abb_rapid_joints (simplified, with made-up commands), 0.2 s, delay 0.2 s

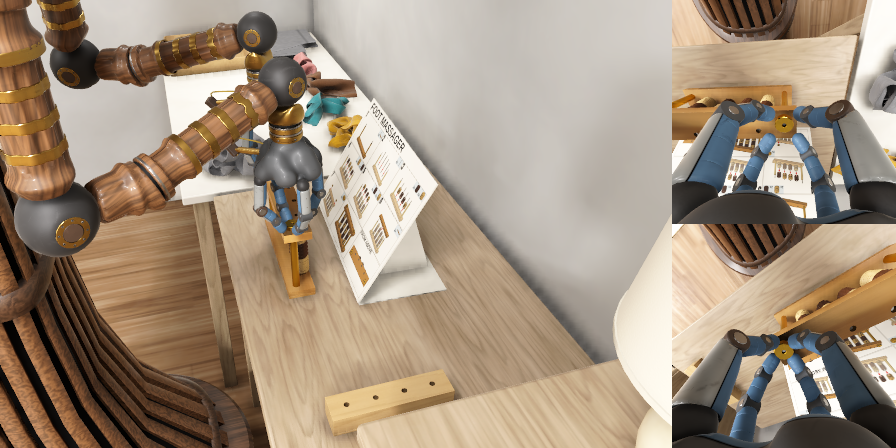R joints -24 -7 -3 115 -1 -108 13, 432 -61 179, 0 0 -100, 97 23 0, 24, tips 0 -22 179, 22 0 180, 0 22 179, -22 -1 179. L joints -66 -19 47 120 15 -106 -22, 434 199 187, 0 -1 -100, -67 74 -1, 44, tips 0 32 179, 32 0 179, 0 -32 179, -32 0 179. Torso joints 626. Base. Camera 256 -1028 836, 22 80 -56, 96 -27 -2
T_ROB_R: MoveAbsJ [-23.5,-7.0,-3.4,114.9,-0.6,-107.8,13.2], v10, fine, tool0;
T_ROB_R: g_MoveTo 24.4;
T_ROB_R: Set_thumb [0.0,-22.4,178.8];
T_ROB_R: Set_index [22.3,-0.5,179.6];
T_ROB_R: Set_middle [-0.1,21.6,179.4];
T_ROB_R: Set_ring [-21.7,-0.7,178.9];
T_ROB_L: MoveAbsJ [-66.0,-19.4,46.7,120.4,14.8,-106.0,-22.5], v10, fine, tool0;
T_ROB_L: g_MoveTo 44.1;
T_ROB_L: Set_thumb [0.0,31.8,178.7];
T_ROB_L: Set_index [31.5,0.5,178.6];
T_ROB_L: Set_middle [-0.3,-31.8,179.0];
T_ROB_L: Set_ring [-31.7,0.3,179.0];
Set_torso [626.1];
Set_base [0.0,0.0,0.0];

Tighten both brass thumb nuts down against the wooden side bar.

T_ROB_R: MoveAbsJ [-23.5,-6.9,-3.4,114.9,-0.6,-107.8,13.3], v10, fine, tool0;
T_ROB_R: g_MoveTo 9.0;
T_ROB_R: Set_thumb [0.0,-15.2,175.1];
T_ROB_R: Set_index [12.0,-0.4,174.5];
T_ROB_R: Set_middle [0.9,13.4,175.3];
T_ROB_R: Set_ring [-12.6,-1.4,174.1];
T_ROB_L: MoveAbsJ [-56.1,-16.5,39.7,119.8,11.1,-106.5,14.1], v200, fine, tool0;
T_ROB_L: Set_thumb [0.0,31.4,179.2];
T_ROB_L: Set_index [30.8,0.5,178.5];
T_ROB_L: Set_middle [-0.3,-31.4,178.2];
T_ROB_L: Set_ring [-31.5,0.3,178.2];
